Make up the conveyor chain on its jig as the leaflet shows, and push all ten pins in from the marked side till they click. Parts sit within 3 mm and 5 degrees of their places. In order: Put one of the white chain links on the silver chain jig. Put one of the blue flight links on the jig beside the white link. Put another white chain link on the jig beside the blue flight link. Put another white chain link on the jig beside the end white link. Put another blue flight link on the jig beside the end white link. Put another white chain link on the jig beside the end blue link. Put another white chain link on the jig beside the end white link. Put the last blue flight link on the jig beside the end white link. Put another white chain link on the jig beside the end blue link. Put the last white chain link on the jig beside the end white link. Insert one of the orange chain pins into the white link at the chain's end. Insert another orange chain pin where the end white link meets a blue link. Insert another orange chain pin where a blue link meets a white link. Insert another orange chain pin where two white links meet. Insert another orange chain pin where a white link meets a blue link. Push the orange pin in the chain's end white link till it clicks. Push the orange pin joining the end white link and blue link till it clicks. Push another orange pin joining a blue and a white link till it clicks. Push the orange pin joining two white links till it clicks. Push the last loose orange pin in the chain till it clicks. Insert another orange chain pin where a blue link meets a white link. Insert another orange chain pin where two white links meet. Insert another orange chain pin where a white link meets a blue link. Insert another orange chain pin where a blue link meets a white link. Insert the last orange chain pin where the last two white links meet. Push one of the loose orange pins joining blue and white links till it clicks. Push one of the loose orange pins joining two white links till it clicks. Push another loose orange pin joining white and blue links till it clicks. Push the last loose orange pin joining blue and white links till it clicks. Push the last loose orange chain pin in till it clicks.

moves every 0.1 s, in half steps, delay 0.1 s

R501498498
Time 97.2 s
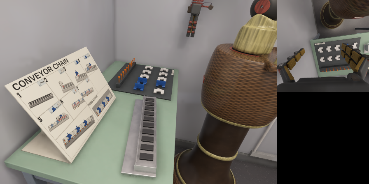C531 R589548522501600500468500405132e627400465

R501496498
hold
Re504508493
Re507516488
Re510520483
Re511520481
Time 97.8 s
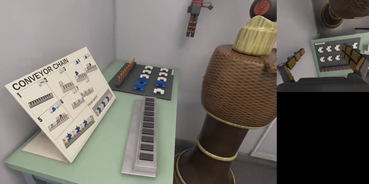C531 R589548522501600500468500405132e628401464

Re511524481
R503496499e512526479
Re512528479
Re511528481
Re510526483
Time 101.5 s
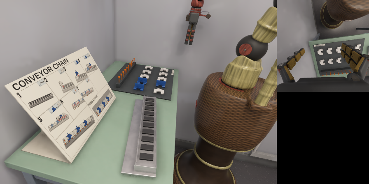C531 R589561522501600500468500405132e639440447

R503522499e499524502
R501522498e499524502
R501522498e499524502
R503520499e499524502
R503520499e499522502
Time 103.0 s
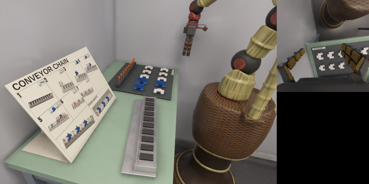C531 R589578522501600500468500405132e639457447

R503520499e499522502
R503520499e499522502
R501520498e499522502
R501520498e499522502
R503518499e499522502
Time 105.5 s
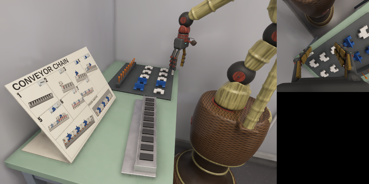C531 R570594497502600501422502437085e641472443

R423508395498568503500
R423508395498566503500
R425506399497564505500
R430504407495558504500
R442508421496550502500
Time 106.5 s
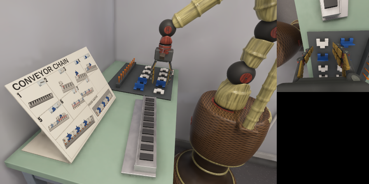C531 R538601456501600500403501522076e624474446

R502504501499500502500
hold
hold
R502498501
hold
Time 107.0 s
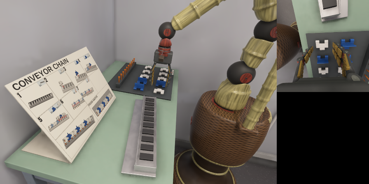C531 R538603455500600499403500523076e623474446

hold
R503496502
R503494502
hold
R503496502
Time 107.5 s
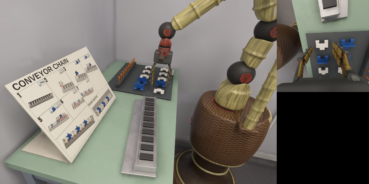C531 R538603456500600499403500523076e623474446

hold
hold
R503508502
R505520503
R507536504
R510546503500500500468
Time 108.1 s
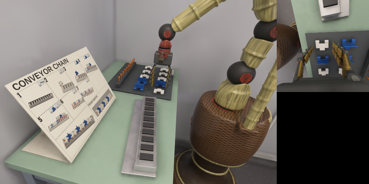C531 R538606456500600499403500523076e622474446

R508542502
R505528503
R505512503
hold
hold
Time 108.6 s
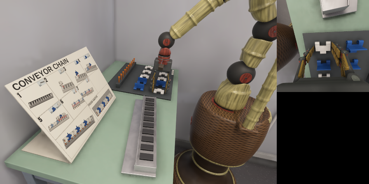C531 R540615456500600499403500523065e617476447

hold
hold
hold
R502496501
hold
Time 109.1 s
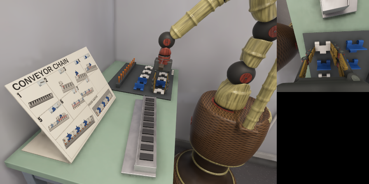C531 R540615456500600499403500523057e618476447

hold
R502484501
R502470501
R503446499
R502432497
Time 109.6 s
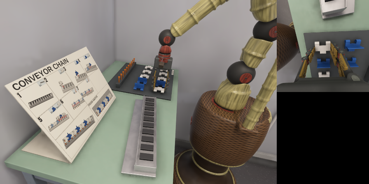C531 R539611456500600499403500523057e619476447

R499432483
R494450466
R490472443500498500500
R485486424500496500500
R481490403
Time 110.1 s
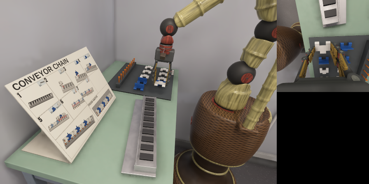C531 R537598445500600500403500522057e626473444

R479490387498496499500
R478490377497496501500
R477492374497496501500
R477492374496496500500
R476492373496496500500
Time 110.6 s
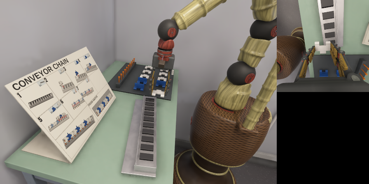C531 R532597417500600501402500519057e620474439

R474490372497496501500
R476492373497494501500
R476492373
R476492373496496502500
R476492373496496502500
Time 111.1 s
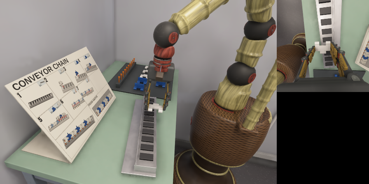C531 R524595384500600501401500516057e608477428

R476494373497496501500
R476494373497496501500
R476494376497496501500
R480498390497496501500
R480504404497496501500
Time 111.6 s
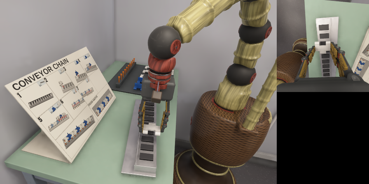C531 R518594352500600501401500512057e597485412

R486516426
R488526446497498501500
R494532471
R498530487
R502520497
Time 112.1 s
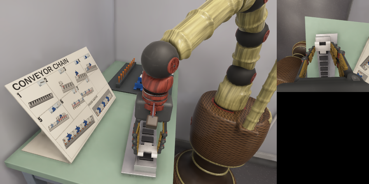C531 R514601337500600500400500510057e589493400

R503510499
R502502501
hold
hold
hold
hold
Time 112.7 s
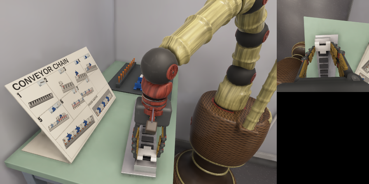C531 R514603336500600500400500510057e589494400

hold
hold
R503494502
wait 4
R503502502
R503506502
R503508502
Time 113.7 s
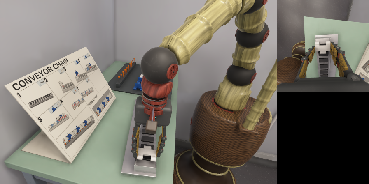C531 R514603336500600499400500510057e589494400

R503506502
R503504502
R503502502
R503502502
R501502503
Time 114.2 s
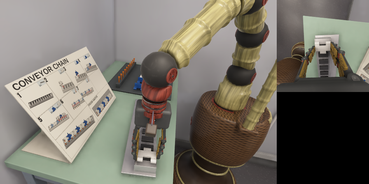C531 R514606337500600499400500510057e588494399

R499500502
R499498502
R502500501
R502500501499500502519
hold
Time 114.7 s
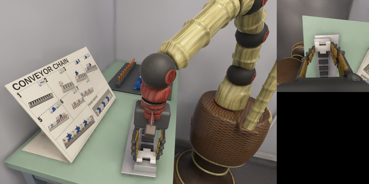C531 R514606337500600499400500510057e588495399

R502500501500500500500
hold
hold
hold
hold
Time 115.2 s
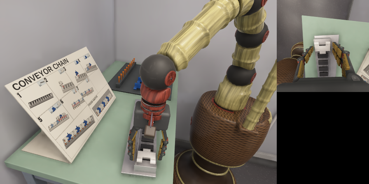C531 R514607337500600499400500510076e588495399

hold
hold
R504484500
R503468502
R502444504
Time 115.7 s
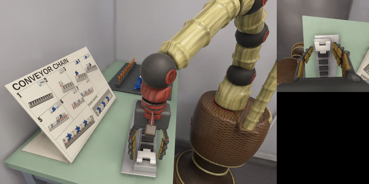C531 R514605337500600499400500510076e588495399

R503432511
R501442526
R499466548500502500500
R498486578501504498500
R496494600500504500500
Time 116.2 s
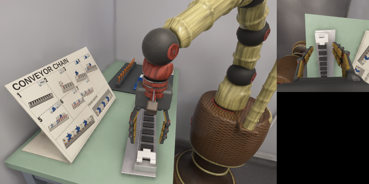C531 R514594344499600499401500511076e592489405

R498498620500504500500
R498500632500506500500
R498502636503506499500
R497504638503506499500
R498504636502506501500
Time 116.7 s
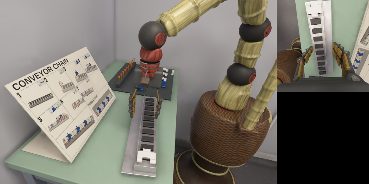C531 R512595376500600499401500515076e597483420

R498502636502506501500
R498500636503506499500
R495500637503506499500
R495502637503506499500
R495502637503506499500
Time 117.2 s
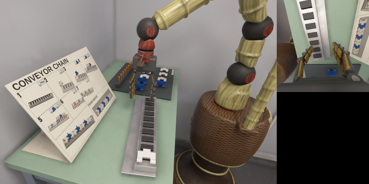C531 R511596410500600498402500521076e602479433

R494502639503506502500
R496502640503506502500
R496500635
R496500628503504499500
R495504609503504499500
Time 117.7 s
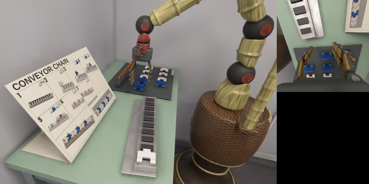C531 R510597445499600498403500525076e603478444

R496508588503504499500
R499516560
R501522538502502501500
R503520518
R503514507
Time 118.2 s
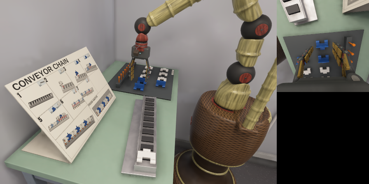C531 R509602463500600498404500528076e599480450

hold
hold
R502496501502500501500
hold
hold
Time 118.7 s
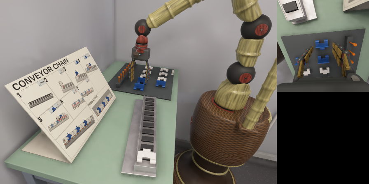C531 R509603463499600499404500528076e599481450

R503506502
R505518503500498500500
R507536504500494500500
R507546504500492500468
R508542502
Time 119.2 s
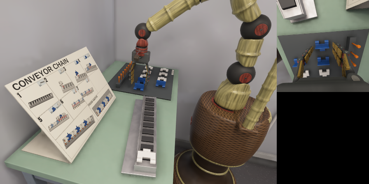C531 R510609463500600500403500525076e597482450

R506526501500496500500
R506508501
R503500502
hold
hold
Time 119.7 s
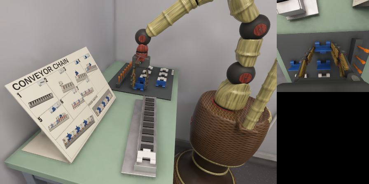C531 R510614463500600500403500523058e595483451

hold
hold
hold
R503484499
R503468499
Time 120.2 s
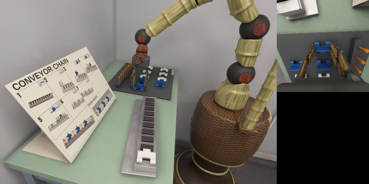C531 R510614463500600500403500523057e594484451

R503444499
R503428495
R503432479
R503450460499500497500
R506472436499498495500
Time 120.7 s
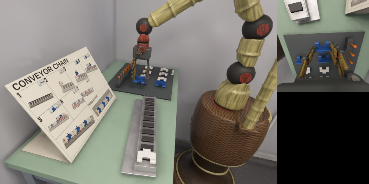C531 R510599459500600500403500523057e601479448

R505486414499496495500
R505492394499496495500
R506490378496496495500
R508490370496496495500
R507490367497496493500
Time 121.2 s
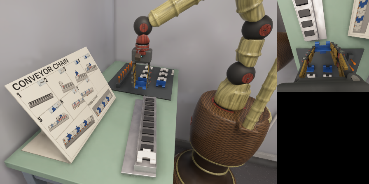C531 R511597434504600499402504520057e601479442

R507492367497496493500
R506492366497496493500
R507492367495496492500
R506490369494496494500
R505490368496496495500
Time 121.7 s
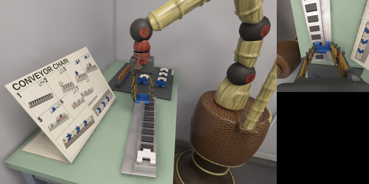C531 R512596400511599499402511516057e596481431

R505492368497496493500
R506492366497496493500
R505490368496496495500
R507492376496496495500
R507496390496496495500
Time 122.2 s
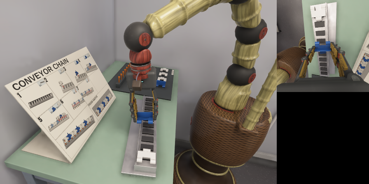C531 R513594365516599499402516512057e589487416

R506506413496498495500
R505516433497498498500
R503526460497498498500
R503528479
R501522494
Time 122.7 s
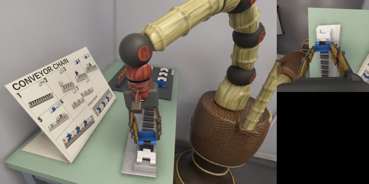C531 R514598347519598498402519510057e583494405

R503512499
R502504501
hold
hold
hold
R503498502
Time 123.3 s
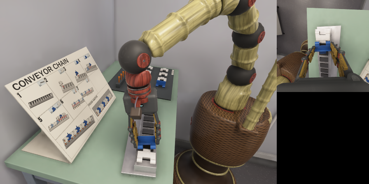C531 R514601346519598497402519510057e582496404

R504502500
R503506499
R503504499
R504500500
R508498502
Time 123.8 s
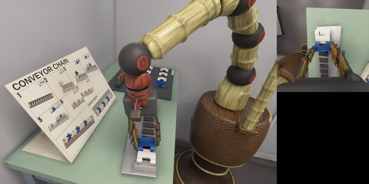C531 R514603346519598497402519510057e582496403

R509498501500502504500
R506498501501500510500
R506498501502500515500
R506500501501500517500
R506502501501500517500
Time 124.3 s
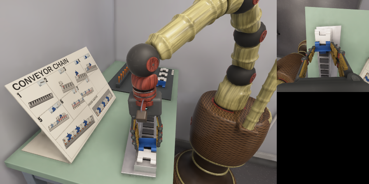C531 R515604346511599498401512510057e585494404

R504502500502500515500
R504502500502500513500
R504504500501500510500
R503502502
R502500501
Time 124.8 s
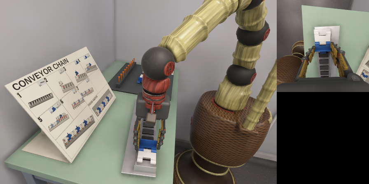C531 R516605346500600499401500510057e590491405

R499500502
R499500502
R499500502
R502500501
R502500501499500502519
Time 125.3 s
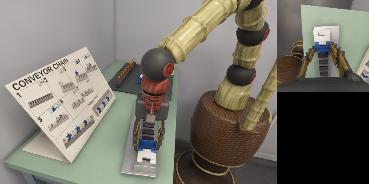C531 R515606346501600499401501510057e590492404

hold
hold
hold
hold
hold
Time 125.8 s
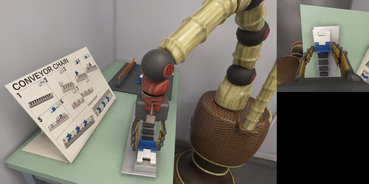C531 R515607346500600499401500510071e590492404

hold
hold
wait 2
R504484500
R503470502
R504448505
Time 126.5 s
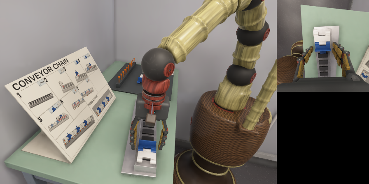C531 R515605346500600499401500510076e590491405

R505436510
R507442523
R513462540501502498500
R518484564
R521494582502502501500
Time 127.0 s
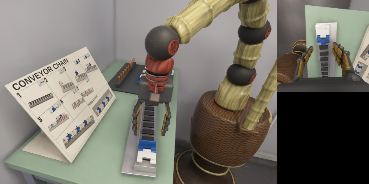C531 R517593352500600499401500511076e595486410

R524500603502502501500
R528500617500504500500
R527500626
R529500627501504498500
R527500626
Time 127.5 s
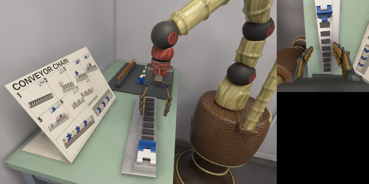C531 R523594383500600498401500514076e607478427

R529502627503502499500
R531502628503504502500
R532502626
R533502627503502499500
R530502630503502499500
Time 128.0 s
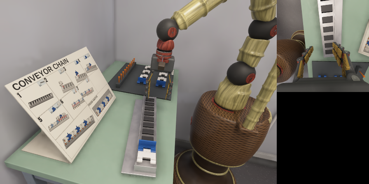C531 R530596412499600498401499516076e617475437

R530500630503504499500
R531500628503504499500
R531500628503504499500
R530500630
R530500630504502500500
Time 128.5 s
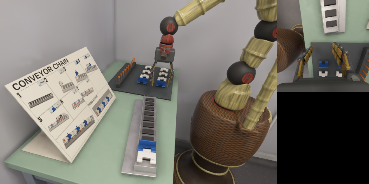C531 R538597445499600498402500519076e627473444

R530502630504504500500
R531502628
R529502627504504498500
R527500619
R525502610
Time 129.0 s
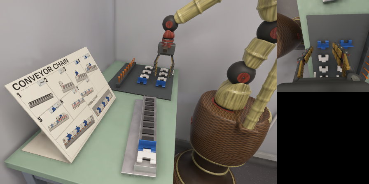C531 R545598477499600498403500522076e629473448

R523504593503502499500
R518508576
R513516552
R507522532
R502520515
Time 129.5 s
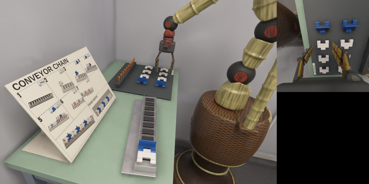C531 R549601497500600498403500523076e625474453

R501512505
R502504501
hold
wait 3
R500498500
hold
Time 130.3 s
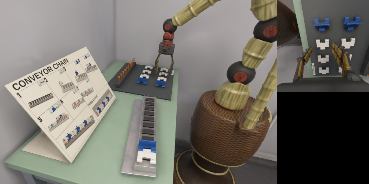C531 R549604498500600499403500523076e623475454

hold
hold
R503506499
R503518499
R503536499
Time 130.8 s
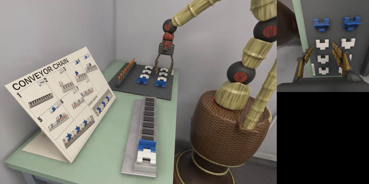C531 R549606498500600499403500523076e622475455

R503544499500502500468
R503540499
R503526499
R504510500
hold
